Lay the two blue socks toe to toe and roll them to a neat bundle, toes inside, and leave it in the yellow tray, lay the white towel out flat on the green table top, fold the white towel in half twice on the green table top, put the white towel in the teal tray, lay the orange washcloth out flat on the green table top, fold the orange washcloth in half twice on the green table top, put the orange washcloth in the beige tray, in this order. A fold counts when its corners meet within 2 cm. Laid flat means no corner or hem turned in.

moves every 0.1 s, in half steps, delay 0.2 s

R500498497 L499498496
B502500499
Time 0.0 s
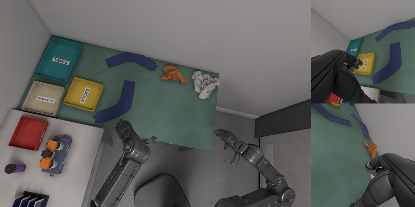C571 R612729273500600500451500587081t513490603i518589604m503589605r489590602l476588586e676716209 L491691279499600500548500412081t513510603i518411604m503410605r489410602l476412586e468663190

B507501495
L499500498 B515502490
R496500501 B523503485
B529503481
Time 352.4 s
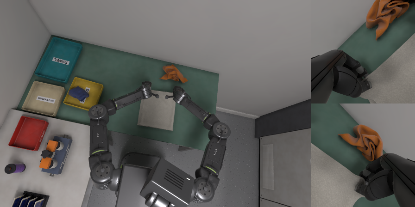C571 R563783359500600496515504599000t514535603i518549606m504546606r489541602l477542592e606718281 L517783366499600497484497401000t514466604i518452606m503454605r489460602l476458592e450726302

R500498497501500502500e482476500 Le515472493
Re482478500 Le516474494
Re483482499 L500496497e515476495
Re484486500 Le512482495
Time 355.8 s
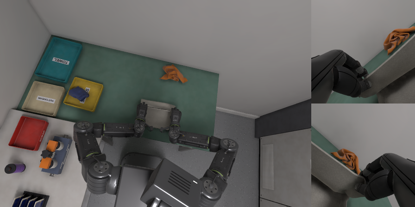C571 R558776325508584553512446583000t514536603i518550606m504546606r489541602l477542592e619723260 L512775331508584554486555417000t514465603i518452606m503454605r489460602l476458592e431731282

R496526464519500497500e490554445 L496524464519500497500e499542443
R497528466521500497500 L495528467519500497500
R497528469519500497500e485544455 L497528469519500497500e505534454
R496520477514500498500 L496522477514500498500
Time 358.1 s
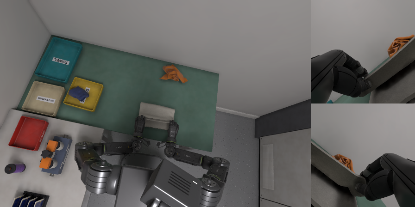C571 R556787308511568572510427568000t514537603i517550606m504546606r489541602l477542592e614743237 L510785314512568573489574433000t514465603i518452606m504454605r489460602l476458592e431747258

R499508477503500500500 L497510481503500500500e501510470
L498506486
hold
hold
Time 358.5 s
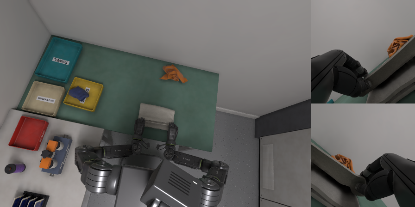C571 R556788304511567573510426567000t514537603i517550606m504546606r489541602l477542592e613745233 L509788311512567574489574434000t514465603i518452606m504454605r489460602l476458592e431749253

R500500497
hold
hold
hold
R499500493e497506487 L499500493
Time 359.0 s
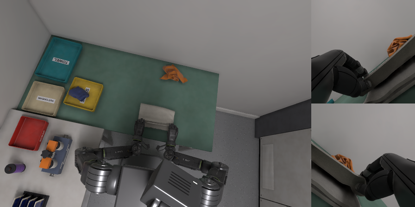C571 R556789303511567573510426566000t514537603i517550606m504546606r489541602l477542592e613745232 L509788310512566574489575434000t514465603i518452606m504454605r489460602l476458592e431749251

R499502490 L500502487e500506482
R500502484e496508474 L497502481
R498502483 L496500480e498506470
R497502481e495508473 L496500480
R497502481 L496502480e498506470
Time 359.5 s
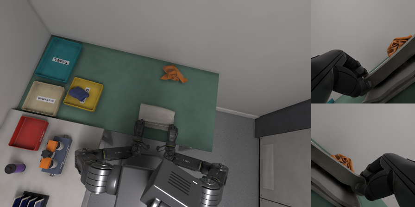C571 R556789302511567573510426566000t514537603i517550606m504546606r489541602l477542592e613746230 L509788309512567574489575434000t514465603i518452606m504454605r489460602l476458592e431750249

L498500486
hold
hold
hold
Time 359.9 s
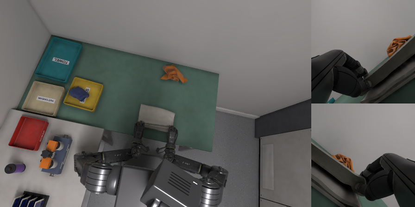C571 R555789300511567573510426566000t514537603i517550606m504546606r489541602l477542592e612747226 L509789306512567574489575434000t514465603i518452606m504454605r489460602l476458592e431751245

hold
R497486500e498504483 L499492498
R498472501e499504474 L497484500e495500488
R498462501 L497480500
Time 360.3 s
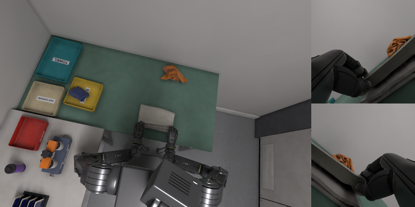C571 R555789299511567573510426566000t514537603i517550606m504546606r489541602l477542592e612747226 L509788306512566574489575434000t514465603i518452606m504454605r489460602l476458592e431751245

R498460501e502500477 L497480500e496500480
R498466501 L498480501
R499472498e499502480 L498484501
R499478496 L497486500
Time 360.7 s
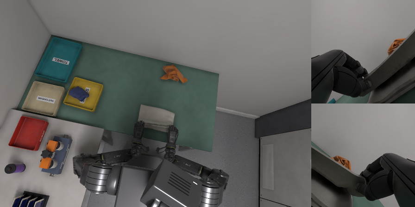C571 R555784300511567573510426567000t514537603i517550606m504546606r489541602l477542592e613747222 L509786306512567574489575434000t514465603i518452606m504454605r489460602l476458592e430751243

R499482490e498504476 L497490497
R498486486 L498492491
R497488481e495504470 L498492491e500502484
R497492484 L498494491
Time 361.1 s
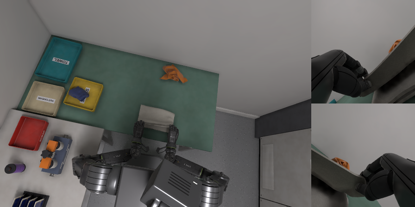C571 R555781299511567573510426567000t514537603i517550606m504546606r489541602l477542592e613747219 L508784306512567574489575434000t514465603i518452606m504454605r489460602l476458592e429751242

R498496489
hold
hold
hold
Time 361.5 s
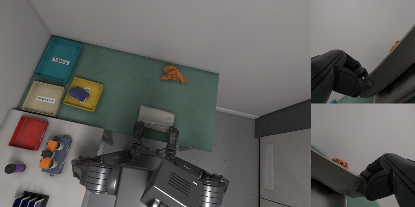C571 R554779297511567573510426566000t514537603i517550606m504546606r489541602l477542592e612748216 L508783305512566574489575435000t514465603i518452606m504454606r489460602l476458592e429751240

R500508497 L500506497
R500518494e490506485 L500510497
R499526493 L500514497
R499528493e483510477 L499516498
R498528491 L497516497
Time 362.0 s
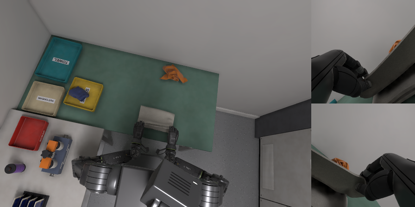C571 R554781297511567573510426566000t514537603i517550606m504546606r489541602l477542592e612748215 L508784305512566574489575435000t514465603i518452606m504454606r489460602l476458592e429751240

R498528491e483510477 L497516497
R499528493 L497516497
R499526493e483508480 L499516498
R498518494 L499512498
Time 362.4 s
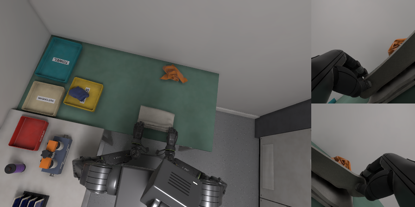C571 R554785296511567573510426566000t514537603i517550606m504546606r489541602l477542592e609749212 L508786305512566574489575435000t514465603i518452606m504454606r489460602l476458592e430751240

R499510496
hold
hold
hold
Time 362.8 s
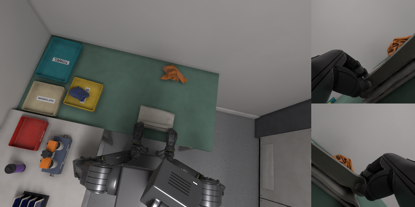C571 R554789295511567573510426566000t514537603i517550606m504546606r489541602l477542592e607751210 L508788305512566574489575435000t514465603i518452606m504454606r489460602l476458592e430752239

hold
Rt501508497i500492497m500497498r500504500l499504501 Lt501490496i499507497m500502498r500496501l499496500
Rt500494501i500501499m500506499r500510500l499510501 Lt500504500i499497499m500494500r500490501l499489501
Rt499485502i500508499m500511499r500513500l500516500 Lt499514501i499490499m500489499r500482501l500485500
Rt499483502i500508500m500511500r500514500 Lt499516502i499490500m500489500r500487500l501487500
Rt499487501i500507500l501506499 Lt499513501i500492500r500491499
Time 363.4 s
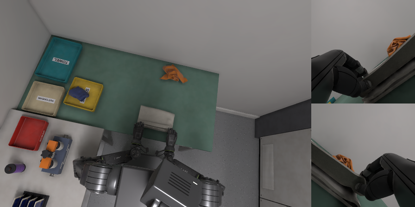C571 R554789295511567573510426566001t514536603i518551606m503548606r489545602l476547593e607751210 L508789305512566574489575435001t514465603i518451606m503452605r489456603l476454592e430752239

Rt500495500m500503500l501504500 Lt500505500i500497500m500497500l501495499
hold
Rl500502500
hold
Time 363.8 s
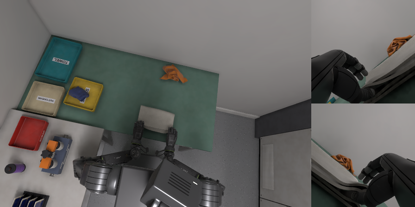C571 R554789295511567573510426566026t513520604i517558605m503559606r489558602l477559592e607751210 L508789305512566574489575435027t513480604i517441605m503441605r489442602l477441592e430752239

L500498497
R499496493 L499496493
R498492489 L498492489
R497486481 L497486481
R498480476 L495482475e490498477
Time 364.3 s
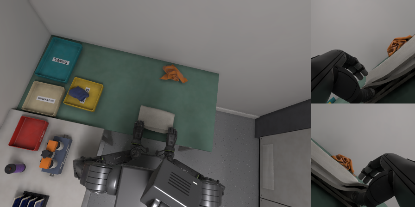C571 R554789295511567573510426566026t513520604i517559605m504559605r489559602l477560592e607751209 L508788304512566574489575435026t513480604i517441605m503441605r489441602l477439591e430752239

R498476473 L495476473
R496474474e502494472 L493474474e490496467
R496472477497500500500 L495472475497500500500
R496472483494500500500e497496469 L496472480496500501500
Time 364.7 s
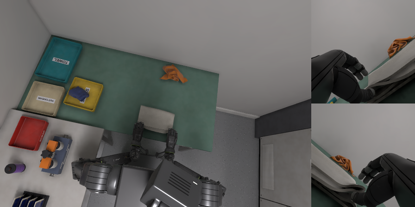C571 R553786292511567573510426566026t513520604i517559605m504559605r489559602l477560592e608750207 L507786301512566574489575434027t513480604i517441605m503441605r489441602l477439591e429751237

R498470486494500500500 L497470484493500501500
R498470489493500501500 L498468489493500501500
R498466489493500501500 L499466490493500501500
R497468490493500501500 L501466492493500501500
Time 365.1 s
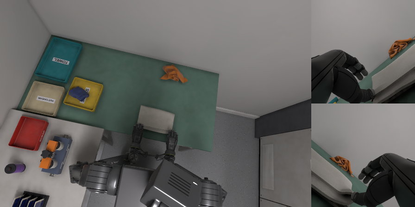C571 R553782289511569572510427568026t513520604i517559605m504559605r489559602l477560592e608749203 L507782298511568572489573433027t513480604i517441605m503441605r489441602l477439591e427750233

R499474493 L500474494
R499486496
L500494497
hold
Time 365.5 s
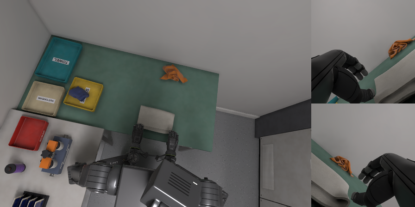C571 R552777287511572569510430571026t513520604i517559605m504559605r489559602l477560592e609748201 L507777297511571569488570430027t513480604i517441605m503441605r489441602l477439591e425749232

hold
R498508510491500502500t500494500i500506500m500506500r500506500l500506500 L501508510491500502500t500506500i500494500m500494500r501493500l500494500
R495516522481500503500t500490500i500510500m500510500r500510500l500510500 L503516521481500503500t500510500i500490500m500490500r501490500l500492500
R494522529473500505500 L504522529474500504500
R492524531470500505500 L502524530470500505500l500496500
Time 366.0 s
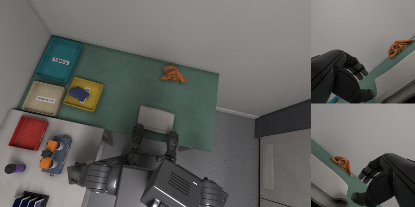C571 R552777287511572568510431572028t513519604i517560605m504560605r489560602l477562592e609748201 L507776297511572569488569429029t513481604i517440605m503440605r489440602l477438591e425749232

R494522526470500505500 L501524528470500505500l500497500
R494522524469500503500 L500524524467500505500
R496522520467500505500 L501524520467500505500
R497524515470500505500 L502524514470500505500
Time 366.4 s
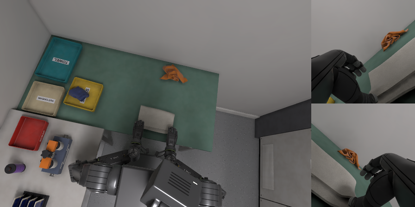C571 R551781292509582556512443581046t513510604i517569605m503569605r489569602l477570592e607750205 L507781301509582557487558419046t513490604i517431605m503431605r490431602l477430591e427750235

R499526508475500505500 L502522511477500504500
R498526504483500502500 L501522504483500502500
R500526503489500502500 L500522503489500502500e502500514
R498526501491500502500 L501522502491500502500
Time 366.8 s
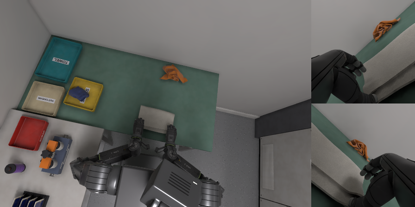C571 R551785294507591542514458590046t513510604i517569605m503569605r489569602l477570592e605751209 L507785304506590543485543411046t513490604i517431605m503431605r490431602l477429591e428751239

R500524503491500502500 L501522502491500502500
R501522502491500502500 L501520502491500502500
R501518502e502500511 L501518502
R501516502 L500514503497500500500
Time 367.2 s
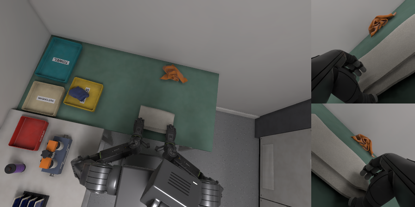C571 R551790295506593536514463592046t513510604i517569605m503569605r489569602l477570592e604752210 L507789304505593537485538409046t513490604i517431605m503431605r490431602l477429591e429751241

R501512502 L500512500
R501508502 L500508500
R500504500
hold
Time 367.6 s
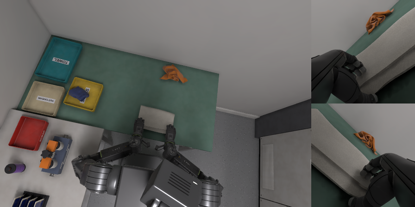C571 R551793295505594534514466593046t513510604i517569605m503569605r489569602l477570592e605752211 L507792305505594535485535408046t513490604i517431605m503431605r490431602l477429591e430751241

hold
R500502503504500499500t500503500i500497500m500497500r500497500l500498500 L500502500504500499500
R501502504506500498500t500505500i500495500m500495500r500495500l500496500 L500502500509500498500
R501502504509500498500i500495500m500495500l500496500 L500500500511500498500
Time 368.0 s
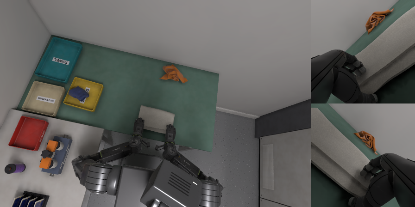C571 R551793295505594534514466593046t513510604i517569605m503569605r489569602l477570592e605752211 L507792305505594535485535408046t513490604i517431605m503431605r490431602l477429591e430751241

R501502504509500498500t500507500m500499500r500495500l500495500 L500500503514500498500
R501500504503500500500t501515497i500493499m500497499r500495500l500495500 L501500507
R501496504493500501500t501521495i500489498m500494499l500495500 L502500514503500500500t500500501
R501492504479500503500t501515496r500496500l500496500 L501498520489500502500
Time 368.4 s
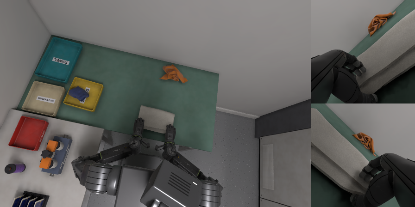C571 R551793296506593537514462591034t513517604i517564605m504564605r489563602l477565592e604752211 L507792305506591540485540410046t513490604i517431605m503431605r490431602l477429591e430751240

R500490506467500505500t500504500i500496500r500495500l500495500 L501496523479500503500
R500490506461500507500t500497502m500497500r500494500l500495500 L502492524470500505500
R500492503463500506500t499495502l500496500 L504488520467500505500
R500492500471498504500r500496500l500497500 L504488517473502505500t500497499i500502500m500501500r500504500l500505500
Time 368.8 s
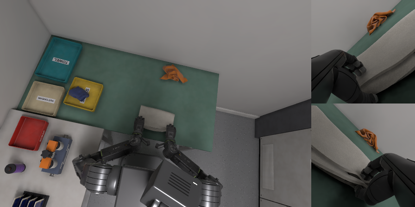C571 R551793297505596527515473595014t514531602i517555604m504559604r489558602l477559592e604752213 L508792308505594534485535407046t513490605i517431605m503431605r490431602l477429591e431752242

R500494500481498503500t499497501i500501500m500498500l500497500 L505490515481502503500t500492499i500505500m500502500r500505500l500506500
Rt500498501i500501501 Lt501486498i500508500m500504500r500505500l500506500
R499498498496500501500t500498501r500498500 L501496504496500501500t500490499m500504500r500505500l500504500
R499498498 Lt500495500i500505500m500505500r500506500l500505500
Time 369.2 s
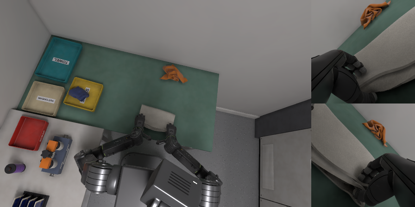C571 R551792297502599512515488598018t513526603i517555604m504558605r489553603l477554592e604752218 L508790311503598521484521404040t513486604i517434605m503432605r490435602l477434591e433751248

Rl500499500 Lm500504500r500506500l500506500
Rr500499499 Lt499500500m500504500r500505500l500505500
Li500502500r500504500l500504500
Rr500499500 Lm500502500r500503500l500503500
